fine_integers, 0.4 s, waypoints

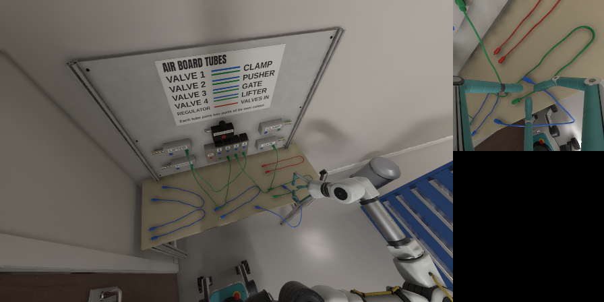R 467 -460 49, 50 20 -84, -78 -32 -54, 24, tips 0 -18 167, 16 9 167, -16 10 168. Base. Head -16 53. Camera 214 -31 866, 57 -16 -80, -28 -96 -1
46735,-46013,4934,-21869,14677,-4356,2363,0,-1791,16699,1585,870,16700,-1600,959,16756,0,0,0,-2873,9296

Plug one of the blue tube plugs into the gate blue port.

46808,-46155,4997,-22879,12650,-3743,2408,0,-1785,16685,1520,803,16658,-1624,998,16744,3,-5,0,-2876,9313
